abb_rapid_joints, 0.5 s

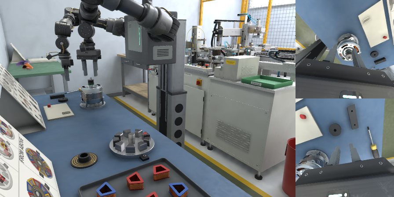R joints 106 24 -116 105 -67 10 -10, 509 -184 129, -1 0 -100, 1 -100 0, 30. L joints 114 12 -106 122 -68 14 70, 412 83 194, 0 0 -100, 77 -64 0, 46. Torso joints 794. Base. Camera 596 1175 390, -40 -87 -30, -91 42 -1
T_ROB_R: MoveAbsJ [106.3,23.6,-116.0,105.5,-67.4,9.8,-10.2], vmax, fine, tool0;
T_ROB_R: g_MoveTo 30.0;
T_ROB_L: MoveAbsJ [113.7,12.2,-106.1,122.1,-68.2,13.9,69.8], vmax, fine, tool0;
T_ROB_L: g_MoveTo 45.6;
Set_torso [793.9];
Set_base [0.0,0.0,0.0];

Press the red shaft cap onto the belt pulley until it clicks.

T_ROB_R: MoveAbsJ [97.8,5.8,-116.0,75.8,-67.0,13.4,-3.7], vmax, fine, tool0;
T_ROB_L: MoveAbsJ [113.3,30.3,-111.0,126.8,-70.9,11.0,55.2], vmax, fine, tool0;
